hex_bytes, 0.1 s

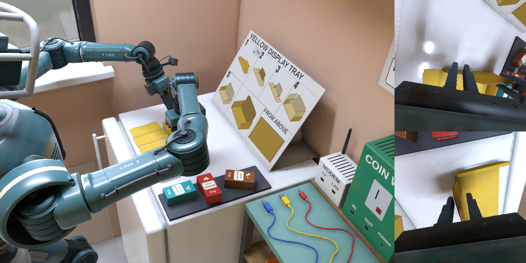R -30 812 956, 0 100 0, -89 0 -45, 28. L -82 805 1119, 40 90 -20, 42 -37 -83, 13. Base. Camera 893, 0 63 78, 100 -1 0

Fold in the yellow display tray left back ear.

800800800800800800FFF7E77D087E7FC800811FF6800800800
